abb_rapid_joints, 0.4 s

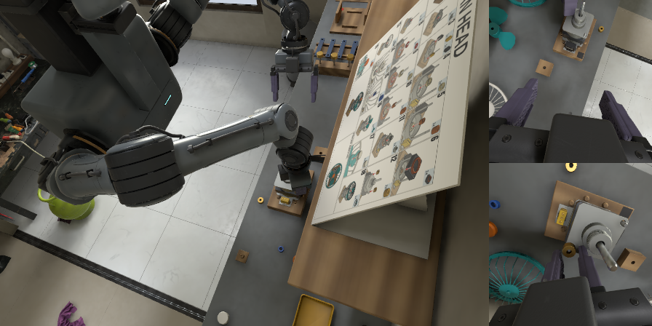R joints 122 3 -130 95 -49 29 -27, 484 -19 108, -1 0 -100, -48 88 0, 25. L joints 126 65 -113 127 -58 26 80, 414 191 218, 9 -50 -86, -99 -17 0, 94. Torso joints 456. Base. Camera 631 -364 907, -34 40 -85, 91 36 -20
T_ROB_R: MoveAbsJ [122.1,2.6,-129.9,95.5,-49.5,28.9,-27.1], vmax, fine, tool0;
T_ROB_R: g_MoveTo 24.7;
T_ROB_L: MoveAbsJ [125.9,65.5,-113.4,126.6,-58.1,25.7,79.9], vmax, fine, tool0;
T_ROB_L: g_MoveTo 94.0;
Set_torso [455.5];
Set_base [0.0,0.0,0.0];

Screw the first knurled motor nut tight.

T_ROB_R: MoveAbsJ [122.2,3.0,-129.7,96.0,-49.3,28.2,-26.9], vmax, fine, tool0;
T_ROB_R: g_MoveTo 9.7;
